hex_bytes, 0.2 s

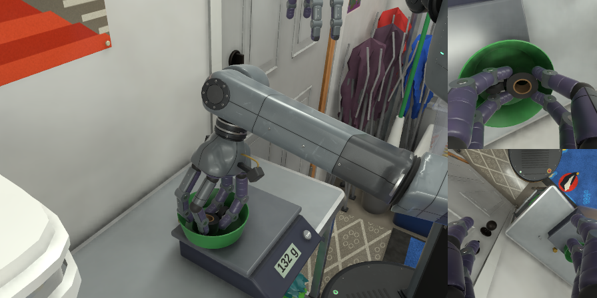R 200 253 915, 0 100 0, 17 0 -99, 151, tips 22 -87 176, 22 87 176, -22 87 176, -22 -87 176. L -35 534 562, -25 95 -21, -73 -32 -60, 29, tips 23 23 175, 22 -25 175, -22 -24 175, -22 24 175. Camera 636, 0 55 83, 100 0 0

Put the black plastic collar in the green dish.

8028047FF800800800000800800800800800800800800800800800800800800800800800800C6E7FC8268048007DB8068007DE80580082B807
